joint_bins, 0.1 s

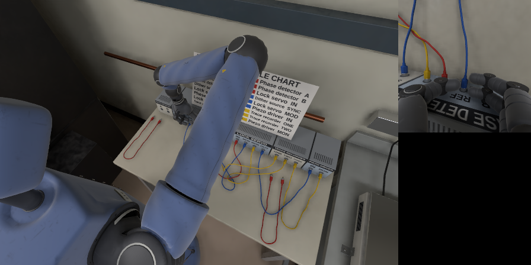R joints 108 3 -122 102 -69 10 91, 680 60 50, 3 -20 -98, -7 98 -21, 15, tips 0 -19 159, 15 18 160, -15 18 160. Torso joints 747. Base. Camera 135 -369 1001, 45 31 -84, 47 -88 -7

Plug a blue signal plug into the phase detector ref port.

131 131 129 135 127 128 131 30 128 128 128 128 128 128 128 128 128 128 128 128 128
